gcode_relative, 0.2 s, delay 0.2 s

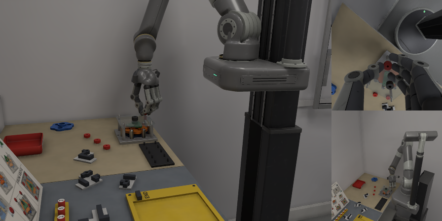R 370 -211 99, 0 0 -100, -69 72 0, 19, tips 0 -19 175, 30 14 176, 0 23 179, -30 14 176. Base. Camera 500 1081 467, -16 -95 -28, -99 16 2

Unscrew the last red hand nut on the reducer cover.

G91 G1 X1.0 Y-0.1 Z0.7 A-0.1 B0.0 C3.7 S4.4
M100 (index) 0.0 -1.3 -0.1
M100 (middle) 0.0 -1.7 -0.5
